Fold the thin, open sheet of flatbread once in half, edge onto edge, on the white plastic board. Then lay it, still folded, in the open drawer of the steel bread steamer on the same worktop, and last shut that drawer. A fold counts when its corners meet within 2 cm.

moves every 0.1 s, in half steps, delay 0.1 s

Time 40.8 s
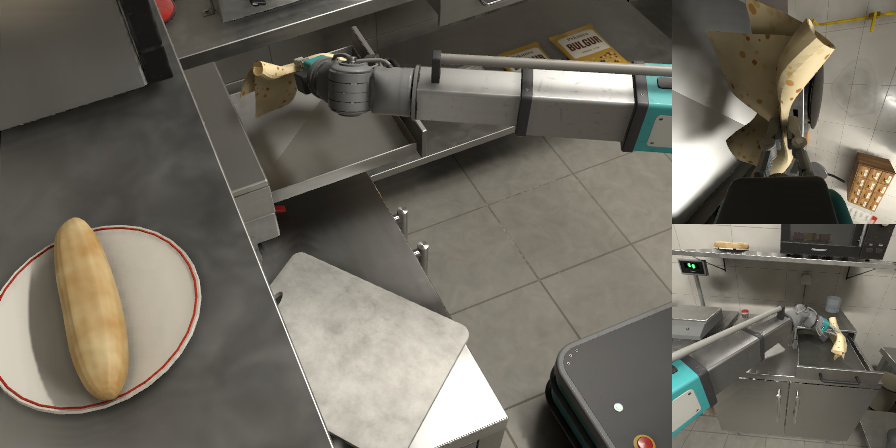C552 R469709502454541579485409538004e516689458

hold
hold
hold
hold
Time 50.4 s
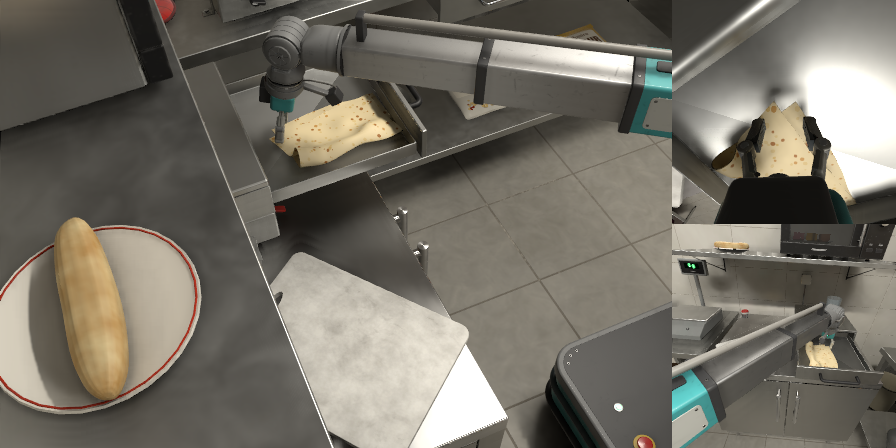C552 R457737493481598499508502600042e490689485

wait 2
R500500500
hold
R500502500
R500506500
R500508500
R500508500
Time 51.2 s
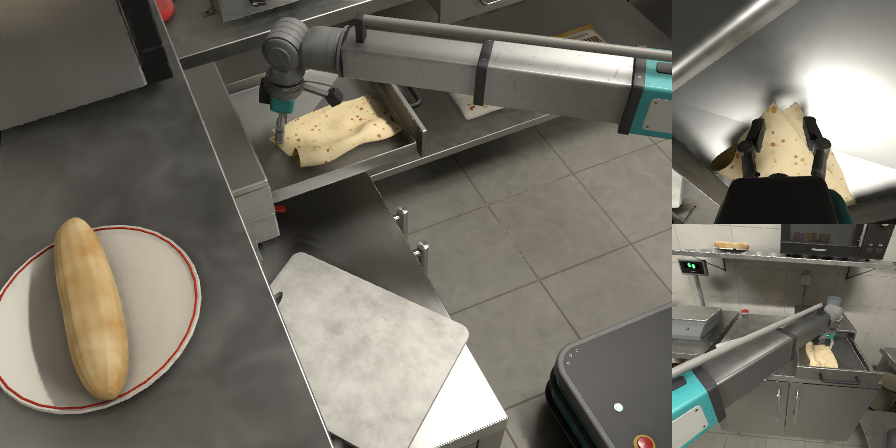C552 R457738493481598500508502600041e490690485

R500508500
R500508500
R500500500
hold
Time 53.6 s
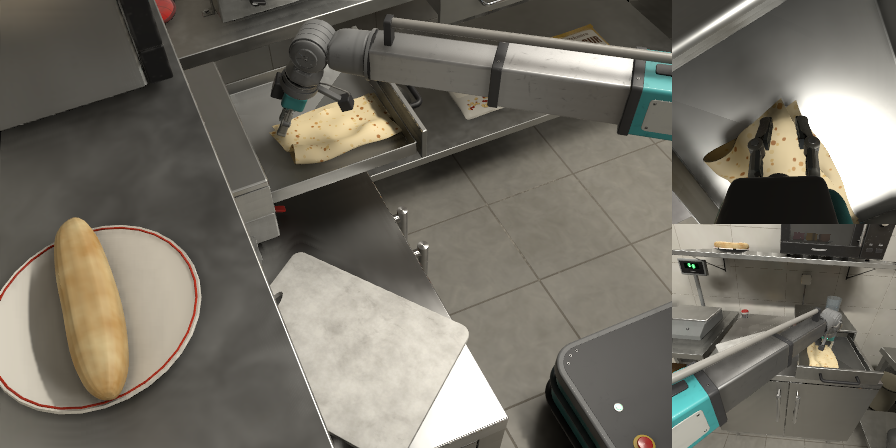C552 R458736495460591507506494600025e501691483

R508484500547488498497
R516480504545490496500
R523476505545490494489
R534472511547492492500
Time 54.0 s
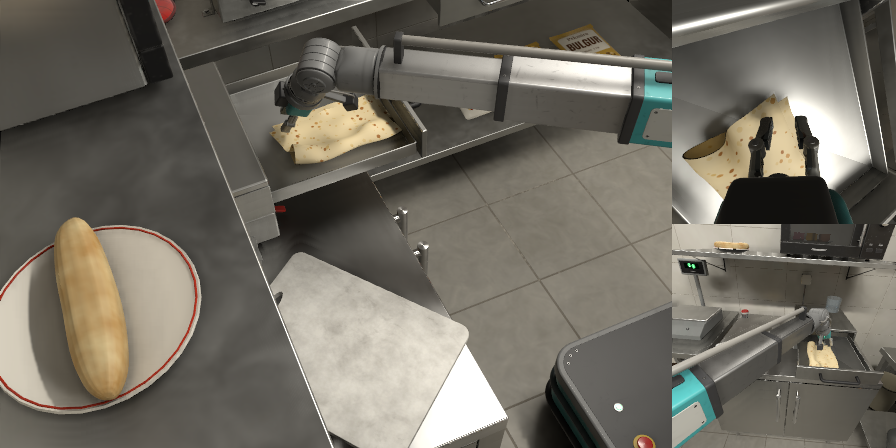C552 R460732495459585534497461592023e504691472

R544468515545494491488
R555464518545496488500
R564462520545498488489
R580464524539500488500
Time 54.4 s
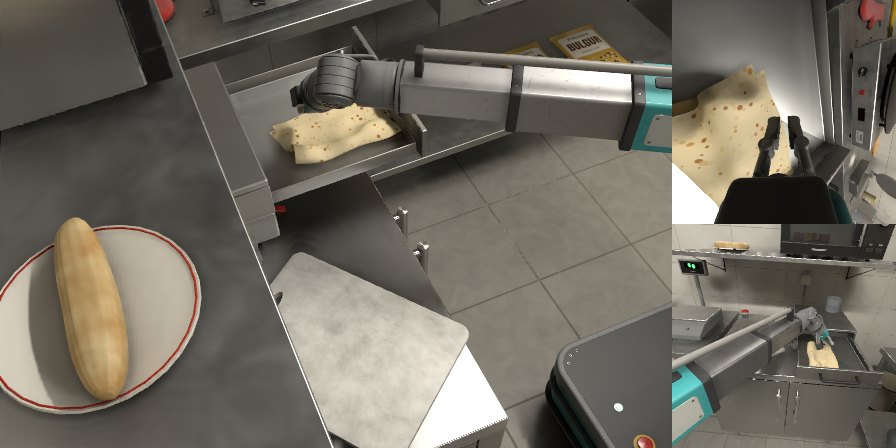C552 R470726498463571559488433573005e512691463

R591468530532500490500
R597476533522500491500
R599484532515502493500
R599490532508502497500
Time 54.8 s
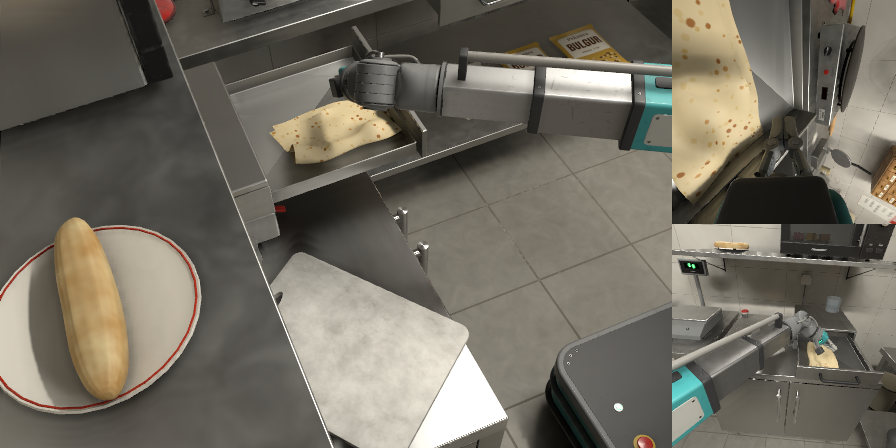C552 R489719504468558575481418555000e529691461

R600496535504500499500
R600502538499500499500
R597510535492498500500
R581524531479494505500
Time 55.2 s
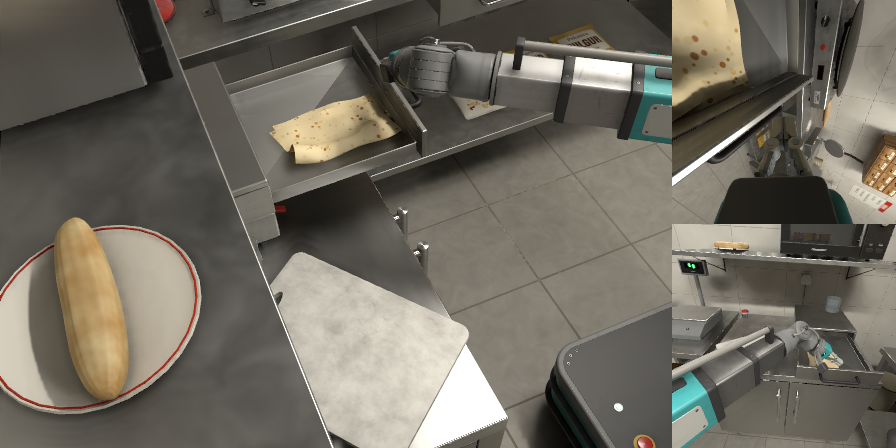C552 R511718512469556577480417552000e550691466

R563534525466490509500
R540538516461488509500
R524536512458486509500
R513532510455486509500
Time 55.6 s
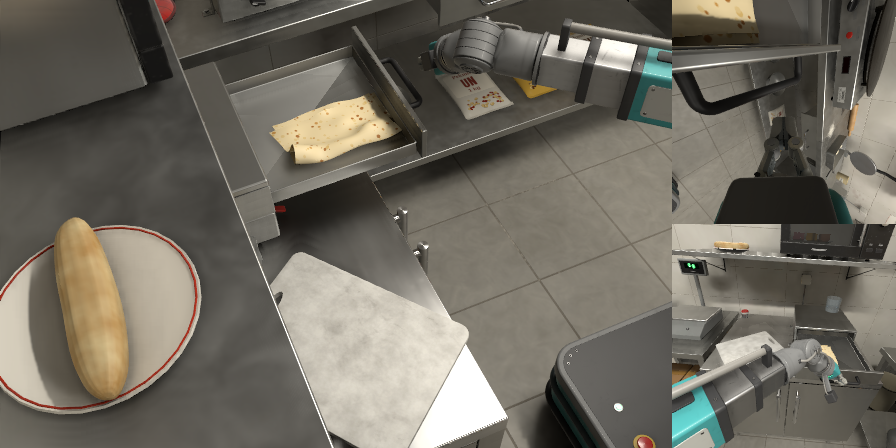C552 R526725517460569561480429568000e567691477

R506530506455486506500
R499526501453488502500
R492522500455488498500
R487518499453488496500
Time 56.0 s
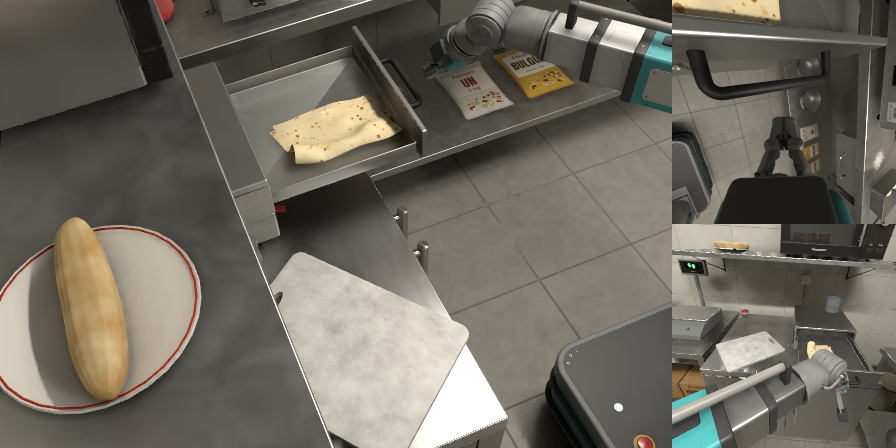C552 R527731519452582530476454586000e572691491

R487512499453488496500
R487504499459490496500
R490500499466492498500
R491496497473492499500
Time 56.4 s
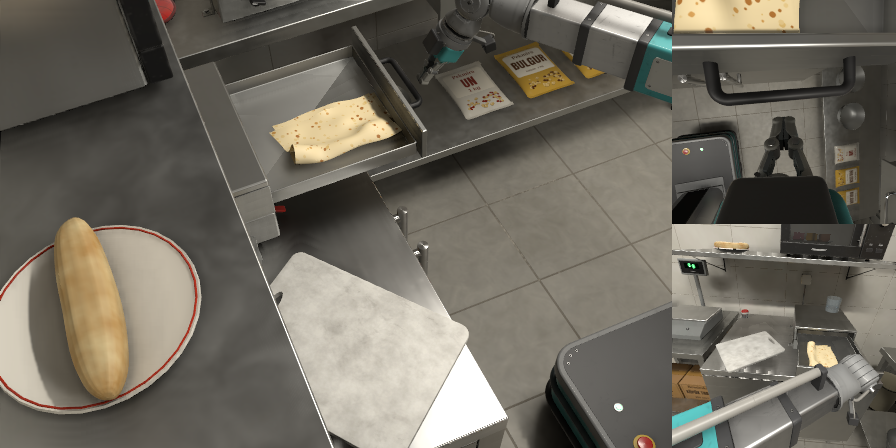C552 R524734519452588497467485593000e568691505

R494496500482494499500
R497498500490498499500
hold
hold
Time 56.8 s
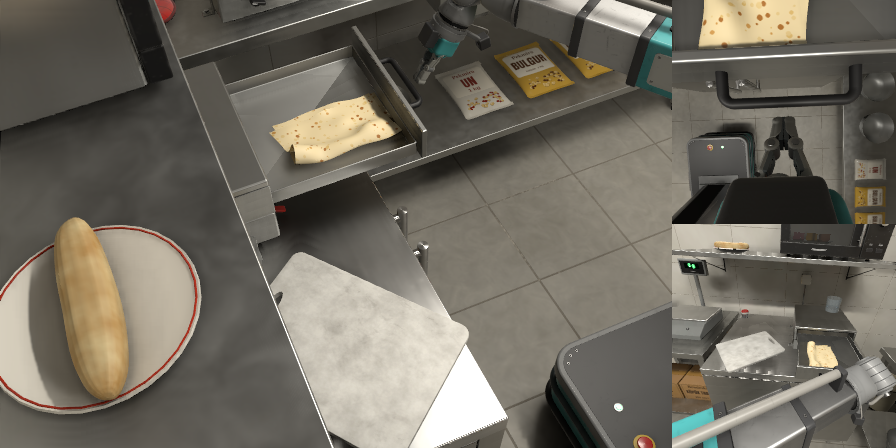C552 R523733519453587482463499593000e565691511

R503502500511502500500
R507504501524506501500
R511502500534510502500
R511498500544512504500
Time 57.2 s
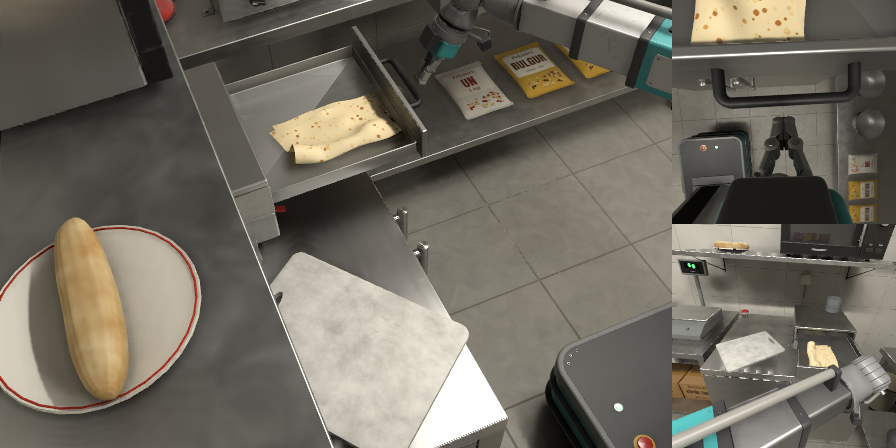C552 R524734519453588491465491593000e567691508

R511490500548512502500
R511484500548512502500
R507478501548512502500
R503474500548512499500
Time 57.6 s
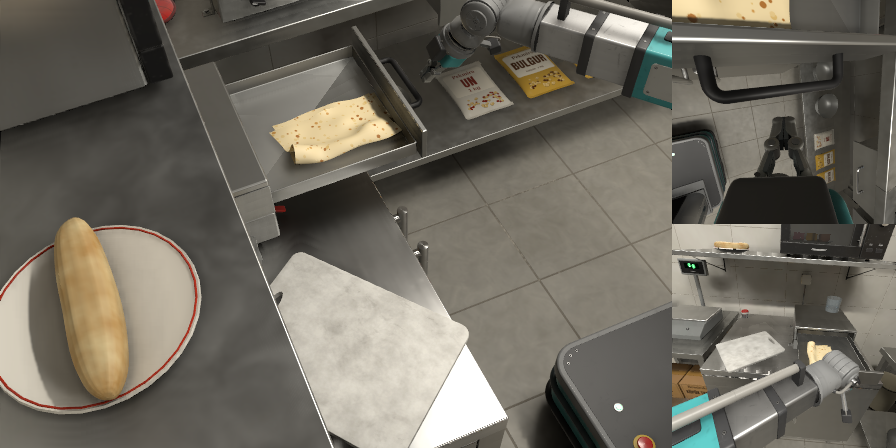C552 R526732519452584525474459588000e571691493

R494470494547514495500
R487466490547516492500
R474460486547516489500
R462458485544514489500
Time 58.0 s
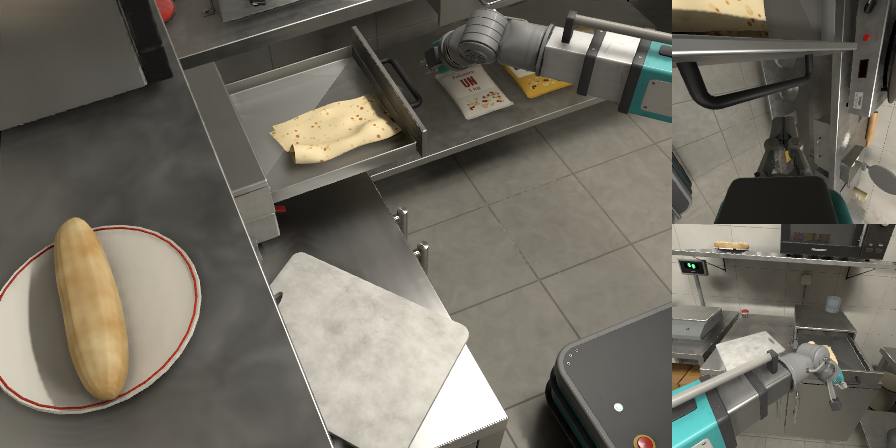C552 R526726518460571558480432570000e568691478

R435464476534510491500
R410476466521506495510
R396488463510504498507
R396496463503500500518
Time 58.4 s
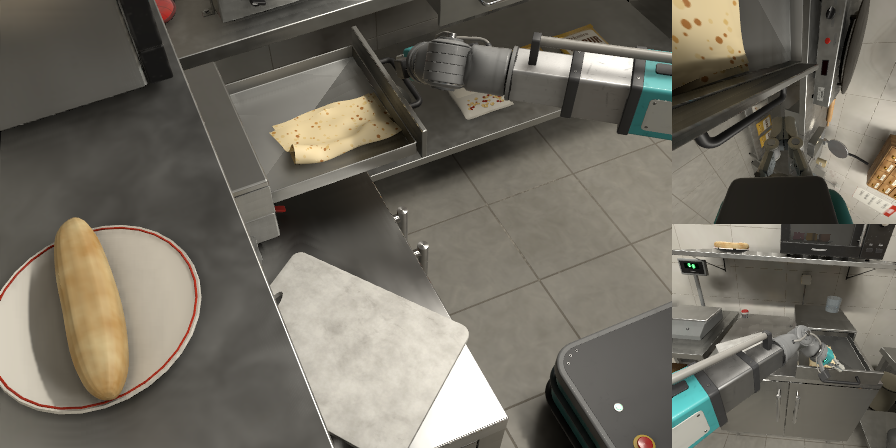C552 R515719513468557576480418554000e551691467

R398502465497496503500
R396508463490496504531
R398516465485494504500
R400522465477492506524
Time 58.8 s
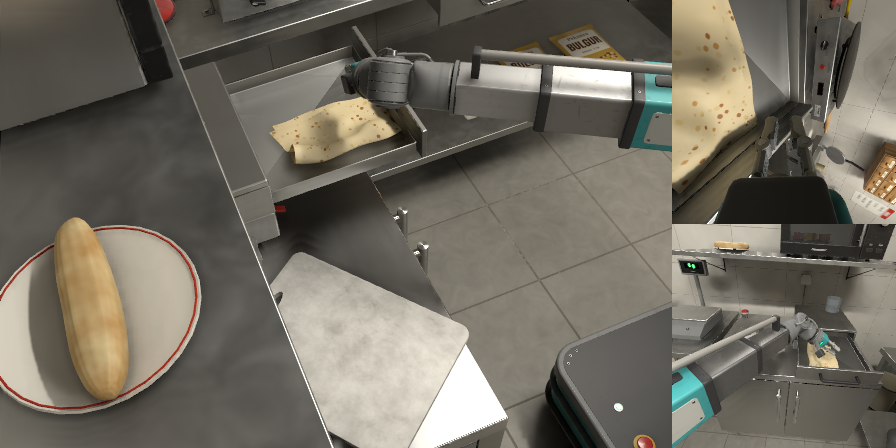C552 R488719504467557575481418554017e529691461

R412532470468490508500
R425540474458490506500
R437540481452492506500
R450538485451494505500
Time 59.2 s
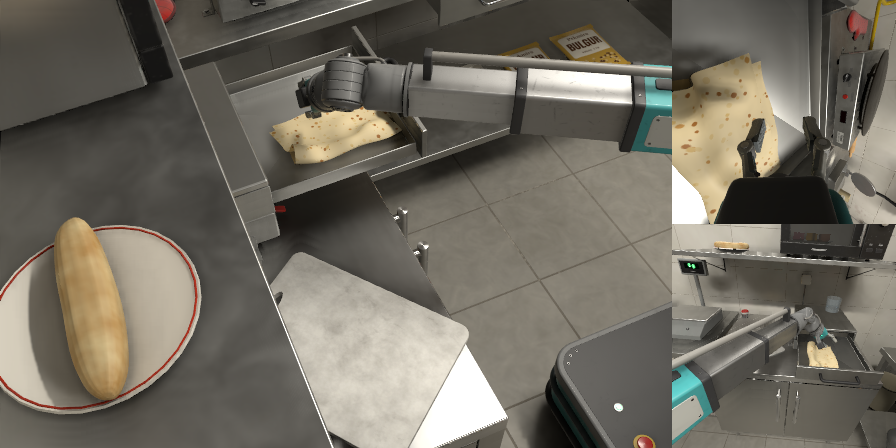C552 R468726497460571558481432570041e512691463

R466534492449496501500
R477530495449498495500
R487526499449500492500
R493522499452502489500
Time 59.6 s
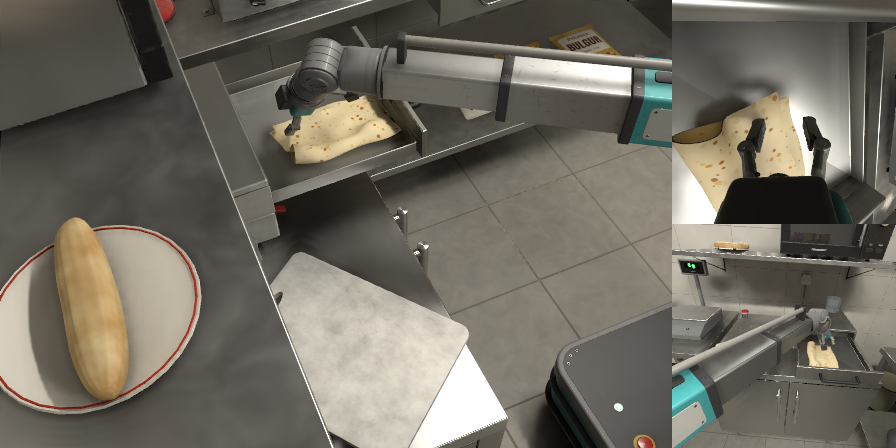C552 R459733495458587527479462590041e504691474

R497516503457504489500
R497508503463502489500
R499502501472502492500
R500500500480502495500
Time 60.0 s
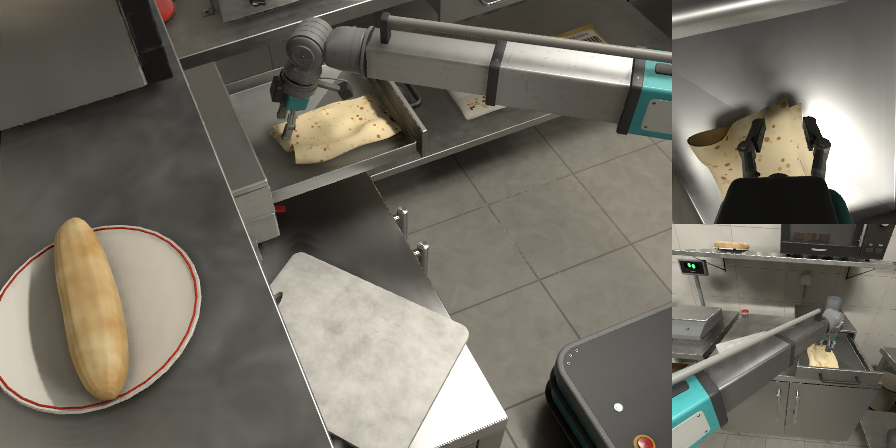C552 R458737495465594498480494598041e499691487

hold
hold
hold
R499506501503492489500
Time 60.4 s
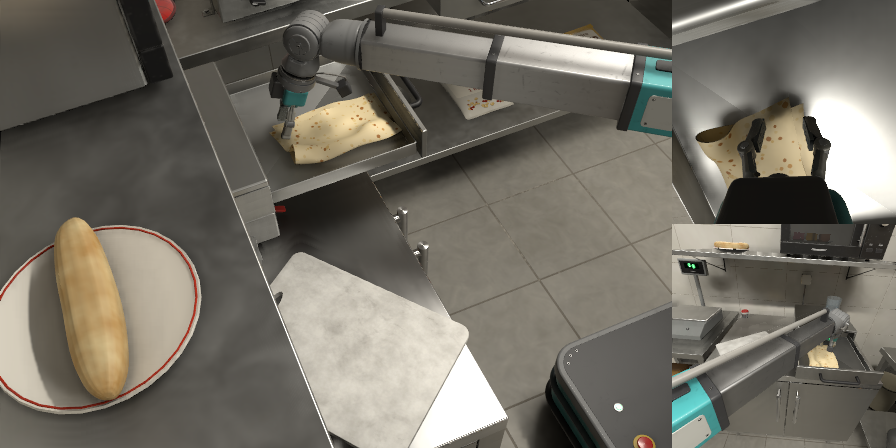C552 R458737495467594490480503598041e498691491

R500510503504484479500
R499510501504488479500
R500506500504496484496
R500502500
